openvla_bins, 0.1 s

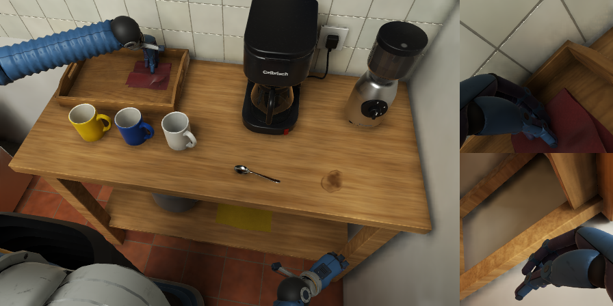R 314 367 1010, 41 37 83, 70 -72 -2, 15, tips 15 27 144, 23 56 142, 6 56 142, -11 57 138. L -276 -311 1151, 1 56 83, -9 82 -56, 9, tips 15 -26 144, 22 -52 140, 6 -47 141, -11 -48 138. Camera 1667, -2 -55 -84

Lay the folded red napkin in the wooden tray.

128 128 128 128 128 128 32 128 128 128 128 128 128 128 128 128 128 128 128 128 127 127 127 128 128 3 128 130 128 128 127 129 128 128 128 128 128 128
